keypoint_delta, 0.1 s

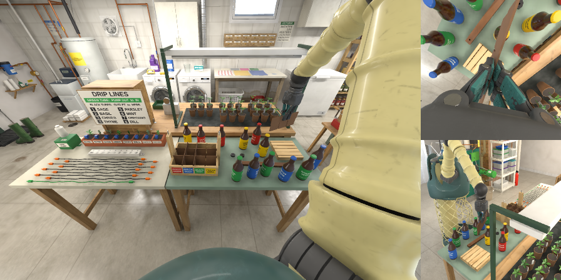R 442 413 733, 0 100 -1, -40 1 92, 2. Base. Camera 1515, 0 62 78, 100 1 0

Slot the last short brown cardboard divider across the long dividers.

R450479490500499503499499493 B500500500
